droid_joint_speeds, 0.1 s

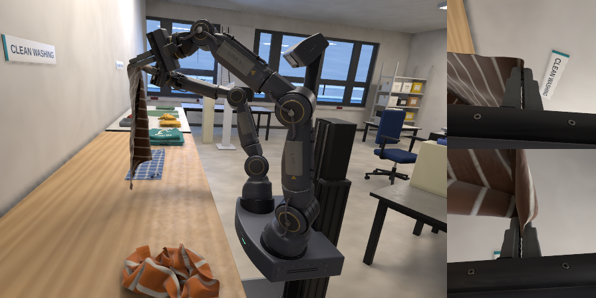R joints 20 15 2 56 79 71 -4, 568 -302 1332, 64 74 21, -30 -2 95, 2. L joints -49 19 -14 50 -23 54 -74, 561 28 1340, 87 -34 -37, 39 0 92, 2. Torso joints 377. Base. Camera 455 839 1318, -21 -94 -28, -98 19 7

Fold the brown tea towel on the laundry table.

[-0.20, -0.16, -0.06, -0.05, -0.51, 0.07, 0.83, 1.00, 0.03, -0.20, 0.03, 0.13, 0.03, 0.10, -0.09, 1.00, 0.000, 0.000, 0.000, 0.00]
